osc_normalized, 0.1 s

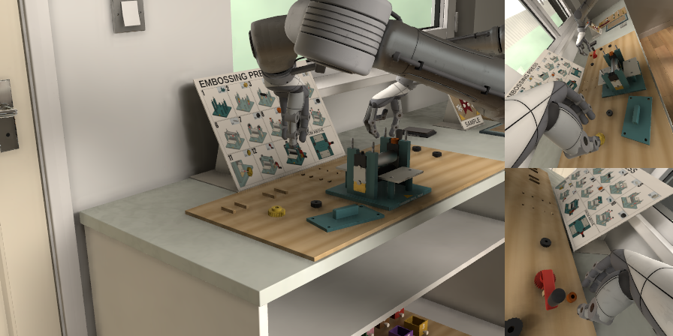R 793 -356 811, 0 -1 -100, 68 73 0, 29, tips 15 28 135, 26 74 135, 7 74 135, -11 44 71. L 567 282 957, 0 0 -100, -50 87 0, 29, tips 15 -28 134, 25 -74 135, 7 -74 135, -12 -75 131. Base. Camera -283 1229 1281, 69 -67 -29, -70 -71 -3

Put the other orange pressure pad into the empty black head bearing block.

[-0.021, 0.022, -0.025, 0.000, 0.000, 0.000, 0.44, 0.000, 0.000, 0.000, 0.000, 0.000, 0.000, 0.000, 0.000, 0.000, 0.000, 0.000, 0.000, 0.000, 0.000, 0.000, 0.000, 0.000, 0.000, 0.43, 0.000, 0.000, 0.000, 0.000, 0.000, 0.000, 0.000, 0.000, 0.000, 0.000, 0.000, 0.000, 0.000, 0.000, 0.000]
